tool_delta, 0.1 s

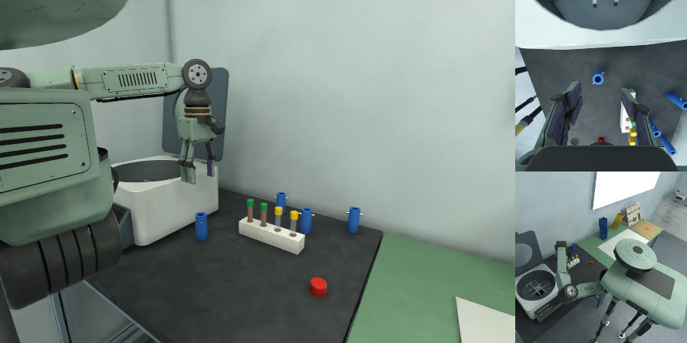R -149 195 651, 0 100 0, 60 0 80, 65. Base. Camera 385, 1 27 96, 100 -2 0

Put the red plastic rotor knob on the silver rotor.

R460500503500500485500 B500500500
